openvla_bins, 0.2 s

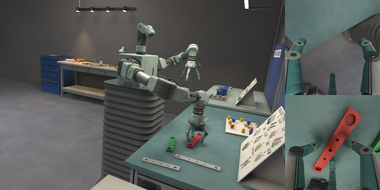R 302 250 1209, -8 97 22, -86 -18 48, 67, tips 0 -42 147, 36 21 147, -36 21 147. L 389 -134 1733, -7 97 23, -45 17 -88, 142, tips 0 82 147, 71 -41 147, -71 -41 147. Base. Camera 513, 7 -97 -23

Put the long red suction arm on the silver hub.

128 128 128 128 128 128 121 128 128 128 128 128 128 128 128 128 128 128 128 128 128 128 255 128 128 128 128 128 128 128 128 128 128 128 128
